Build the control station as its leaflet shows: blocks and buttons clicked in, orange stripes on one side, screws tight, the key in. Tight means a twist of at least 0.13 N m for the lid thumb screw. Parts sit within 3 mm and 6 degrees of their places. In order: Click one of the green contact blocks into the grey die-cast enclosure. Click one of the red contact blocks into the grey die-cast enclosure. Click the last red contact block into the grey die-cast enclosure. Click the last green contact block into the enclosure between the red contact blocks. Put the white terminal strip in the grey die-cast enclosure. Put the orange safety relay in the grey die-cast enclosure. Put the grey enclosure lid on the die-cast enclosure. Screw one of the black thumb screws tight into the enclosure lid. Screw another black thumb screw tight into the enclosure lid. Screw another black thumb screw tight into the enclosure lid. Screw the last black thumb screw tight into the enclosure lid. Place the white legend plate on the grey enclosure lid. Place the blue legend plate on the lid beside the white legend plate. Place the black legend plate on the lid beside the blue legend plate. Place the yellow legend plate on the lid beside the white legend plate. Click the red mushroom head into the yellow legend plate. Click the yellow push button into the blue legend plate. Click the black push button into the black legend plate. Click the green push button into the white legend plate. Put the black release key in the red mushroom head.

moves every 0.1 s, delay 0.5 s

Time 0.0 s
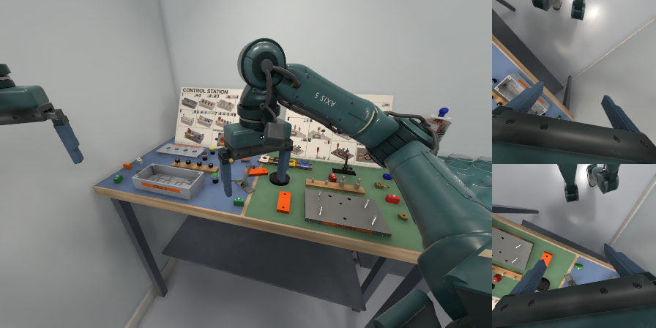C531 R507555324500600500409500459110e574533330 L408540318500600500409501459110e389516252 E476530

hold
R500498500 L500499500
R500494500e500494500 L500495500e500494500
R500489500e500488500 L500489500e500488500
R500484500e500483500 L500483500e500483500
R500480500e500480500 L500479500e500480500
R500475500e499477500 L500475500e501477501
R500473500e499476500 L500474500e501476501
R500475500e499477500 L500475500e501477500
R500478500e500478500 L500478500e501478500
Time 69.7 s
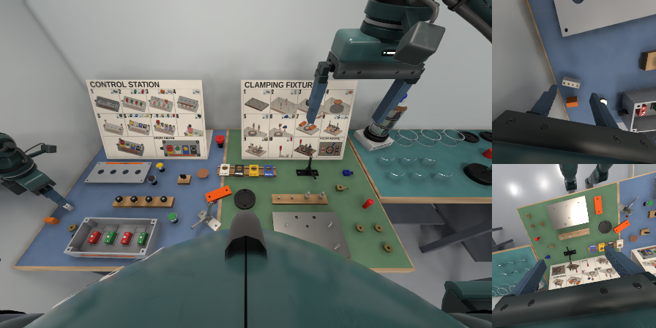C550 R546548318500600500400500499110e609527296 L351627320496600492591500458062e371546256 E500550

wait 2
L500506500
L499513500e502501505
L499518500
L499518500
L501515499
L500510499
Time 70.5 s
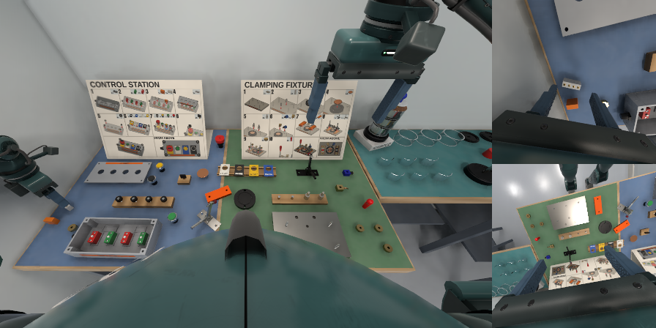C550 R546548318500600500400500499110e609527296 L351629320496600492591501458062e371547257 E500550

L500505500
hold
hold
hold
L500500500500500500460
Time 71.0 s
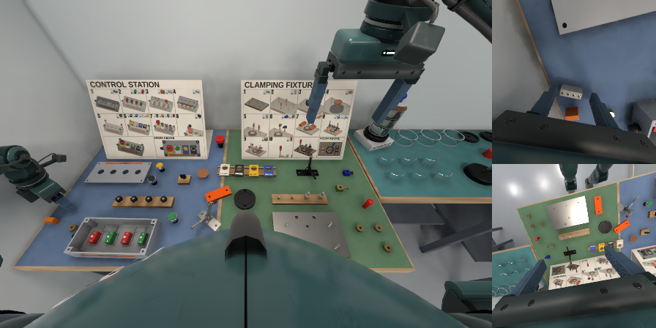C550 R546548318500600500400500499110e609527296 L351637320496600492591500458062e372549260 E500550

L500500500500500500460
L500500500500500500460
L500500500500500500460
L500500500500500500460
hold
hold
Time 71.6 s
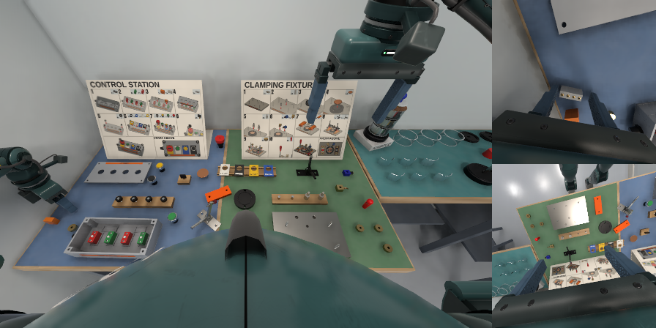C550 R546548318500600500400500499110e609527296 L351638320496600492591500458054e373550260 E500550

hold
L501492500
L502483501
L503472500500498500500
L506466496500495500500
L518465491500492500500
L534469485500490500500
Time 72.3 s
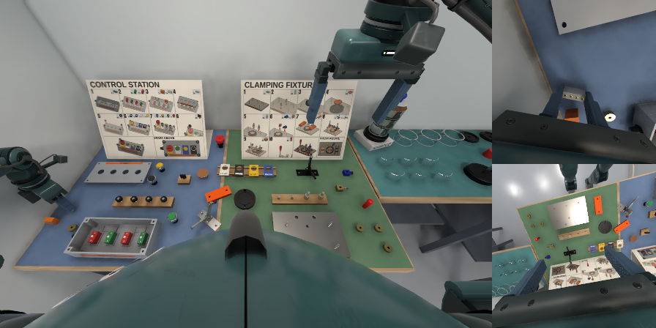C550 R546548318500600500400500499110e609527296 L351638320496600492591500458039e373550260 E500550

L548480480500487499500
L554492477499486499500
L553497478499486499500
L549499480500488499500
L543500483500490499500
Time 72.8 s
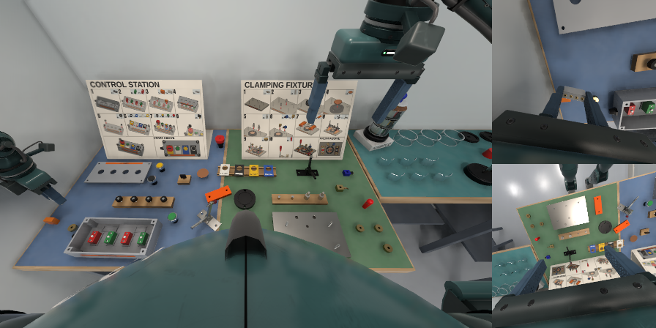C550 R546548318500600500400500499110e609527296 L357622318496600493594501466039e370543253 E500550

L537503486499492499500
L531508488499493499500
L524512490500495500500
L513513494
L504513498
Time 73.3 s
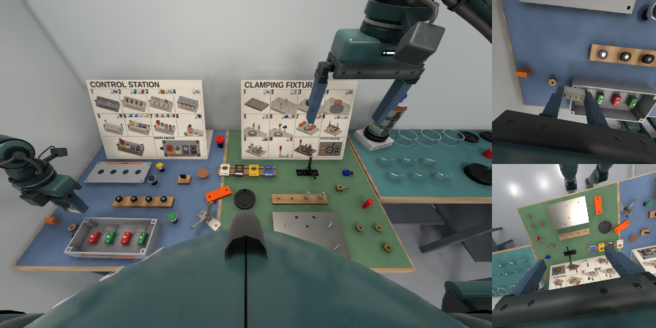C550 R546548318500600500400500499110e609527296 L384617307498600492599501488039e368538243 E500550

L500509501
hold
hold
hold
hold
